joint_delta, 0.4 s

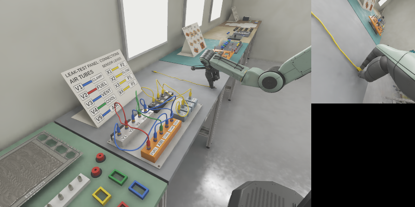R joints 15 30 70 -40 -94 56, 616 -281 870, -26 -5 -97, 15 -99 2, 0, tips 19 42 149, 22 68 151, 8 52 89, -13 48 79. Torso joints 692. Base. Camera 373 808 1410, 45 -70 -55, -85 -53 -2

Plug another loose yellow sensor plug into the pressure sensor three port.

R499500498499495509501t500506499i501491498m500500494r500500494 B500500500
